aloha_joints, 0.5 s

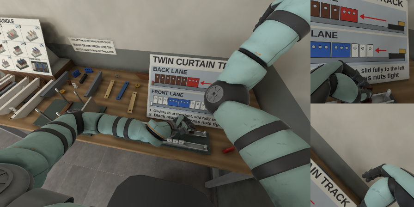R joints 94 -12 49 96 64 160 77, 553 -211 379, 0 0 -100, 100 0 0, 81, tips 13 -10 103, 18 89 104, 3 89 105. L joints 51 34 -73 120 23 -67 148, 395 -79 59, 1 -79 -61, -99 -8 9, 0, tips 13 -33 104, 18 -46 106, 4 -46 105. Torso joints 264. Base. Head 12 46. Camera 126 17 544, 60 14 -79, 20 -98 -2
[0.898, 0.585, -1.277, 2.088, 0.401, -1.178, 2.592, 0.00, 0.013, -0.033, 0.104, 0.018, -0.046, 0.106, 0.004, -0.046, 0.105, 1.636, -0.212, 0.859, 1.670, 1.110, 2.788, 1.350, 1.00, 0.013, -0.010, 0.103, 0.018, 0.089, 0.104, 0.003, 0.089, 0.105, 0.264, 0.000, 0.000, 0.000, 0.201, 0.800]

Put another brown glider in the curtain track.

[0.900, 0.585, -1.278, 2.072, 0.426, -1.162, 2.585, 0.00, 0.015, -0.042, 0.101, 0.018, -0.040, 0.103, 0.004, -0.043, 0.104, 1.636, -0.213, 0.859, 1.670, 1.110, 2.788, 1.350, 1.00, 0.013, -0.010, 0.103, 0.018, 0.089, 0.104, 0.003, 0.089, 0.105, 0.264, 0.000, 0.000, 0.000, 0.204, 0.799]
